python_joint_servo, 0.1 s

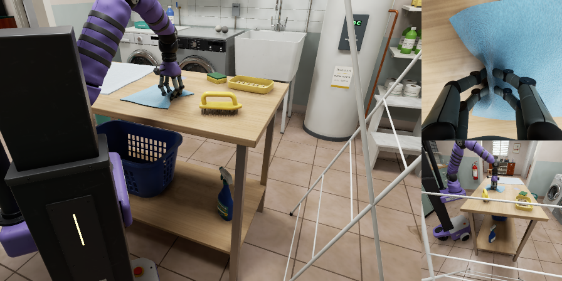R joints 66 30 27 97 -15 57 -72, 402 -361 845, 0 0 -100, 79 61 0, 4, tips 18 -12 145, 18 8 144, -18 9 144, -18 -10 145. Torso joints 390. Camera -699 -104 1257, 81 -32 -49, -37 -93 0
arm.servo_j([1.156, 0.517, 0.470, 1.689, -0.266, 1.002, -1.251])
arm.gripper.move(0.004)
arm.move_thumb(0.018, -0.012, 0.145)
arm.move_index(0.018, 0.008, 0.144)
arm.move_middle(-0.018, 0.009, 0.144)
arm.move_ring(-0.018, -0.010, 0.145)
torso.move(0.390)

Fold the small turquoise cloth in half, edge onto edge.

arm.servo_j([1.155, 0.518, 0.469, 1.686, -0.267, 1.006, -1.251])
arm.gripper.move(0.000)
arm.move_thumb(0.018, -0.004, 0.142)
arm.move_index(0.018, -0.004, 0.139)
arm.move_middle(-0.018, -0.003, 0.139)
arm.move_ring(-0.018, 0.002, 0.140)
